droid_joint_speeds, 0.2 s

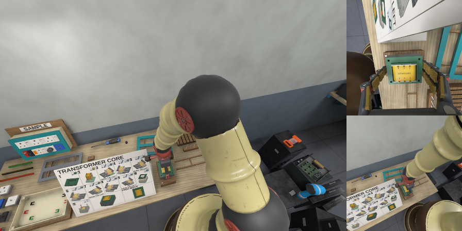R joints -23 7 29 124 -1 20 113, 376 146 849, 0 -1 -100, 100 3 0, 101. Torso joints 192. Base. Camera 52 176 1681, 64 -15 -75, -22 -97 0

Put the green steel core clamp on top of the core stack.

[0.00, 0.00, 0.00, 0.00, 0.00, 0.00, 0.00, 0.30, 0.000, 0.000, 0.000, 0.00]
